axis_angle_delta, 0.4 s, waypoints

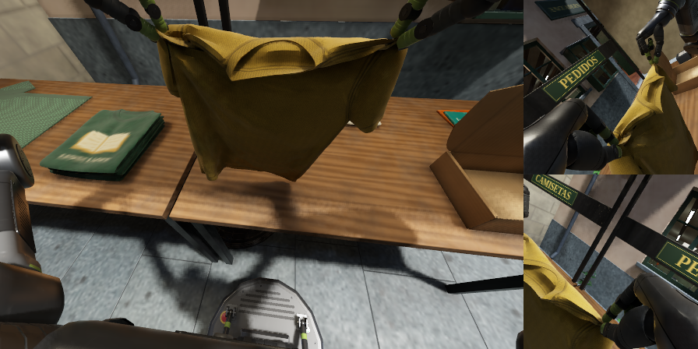R 394 -122 1239, 37 35 -86, 79 36 49, 0, tips 13 38 125, 17 51 126, 6 45 63, -10 42 56, -22 42 51. L 394 179 1239, 31 -38 -87, -48 73 -49, 0, tips 15 -40 125, 16 -54 126, 6 -45 63, -10 -43 56, -22 -42 51. Base. Camera 129 10 1295, 61 8 -79, 11 -99 -1

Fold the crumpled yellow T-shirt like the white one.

right position: -3.5 0.3 -0.2; rotation: -0.40 0.77 0.50 8.5; thumb: 0.4 2.1 -0.8; index: 0.4 -2.0 -0.9; middle: 0.0 0.0 0.0; ring: -0.1 0.0 0.1; little: 0.1 -0.1 0.1
left position: -3.7 0.3 -0.1; rotation: 0.58 0.70 -0.42 8.3; thumb: 0.5 -3.6 -1.8; index: 0.8 3.5 -1.9; middle: 0.0 0.0 0.0; ring: 0.0 0.0 0.0; little: 0.0 0.0 0.0
base: 0.0 0.0 0.0
